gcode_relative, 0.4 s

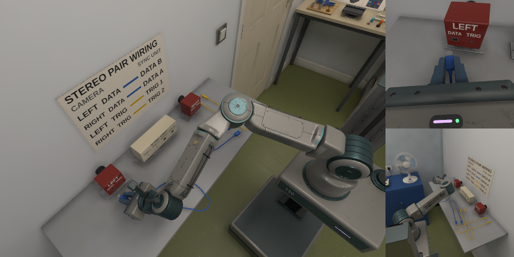R 633 -461 63, 35 -76 -56, -91 -41 -1, 15. Base. Camera 630 -76 821, -40 -46 -80, -72 70 -4

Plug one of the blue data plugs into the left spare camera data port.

G91 G1 X7.0 Y-13.0 Z-3.1 A0.0 B0.3 C-12.1 S0.0
